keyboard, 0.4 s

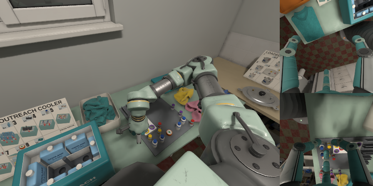R -6 548 305, 0 100 0, -5 0 100, 32, tips 0 -24 147, 20 12 147, -20 12 147. L -604 189 -67, 0 100 0, 79 0 62, 142, tips 0 82 147, 71 -41 147, -71 -41 147. Base. Head -38 41. Camera 731, 0 66 75, 100 0 0

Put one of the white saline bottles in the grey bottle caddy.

R> d63 f34 w20 q18 L> d1
